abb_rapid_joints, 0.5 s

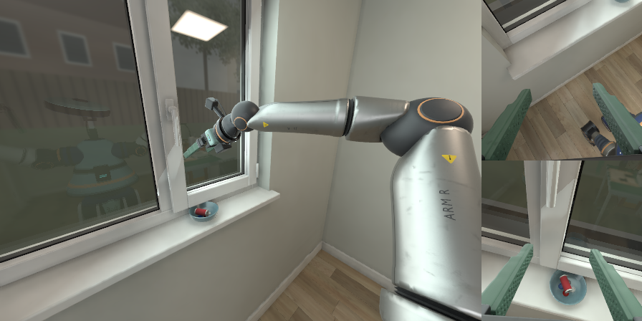R joints -15 140 28 95 -69 33 28, 589 -282 307, 87 12 -48, 16 -99 5, 74. L joints 138 56 -73 94 -63 107 25, 366 243 359, 49 -32 -81, -49 -87 5, 80. Torso joints 334. Camera 112 -60 422, 74 -62 -27, -64 -77 0
T_ROB_R: MoveAbsJ [-14.7,140.2,28.0,94.6,-69.0,33.3,28.1], vmax, fine, tool0;
T_ROB_R: g_MoveTo 73.5;
T_ROB_L: MoveAbsJ [138.3,56.4,-73.0,94.0,-62.6,106.6,25.1], vmax, fine, tool0;
T_ROB_L: g_MoveTo 80.0;
Set_torso [333.9];

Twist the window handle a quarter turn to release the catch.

T_ROB_R: MoveAbsJ [-20.6,145.8,41.5,86.7,-89.5,38.8,52.7], vmax, fine, tool0;
T_ROB_R: g_MoveTo 78.8;
T_ROB_L: MoveAbsJ [138.4,56.3,-73.0,94.0,-62.6,106.6,25.1], vmax, fine, tool0;
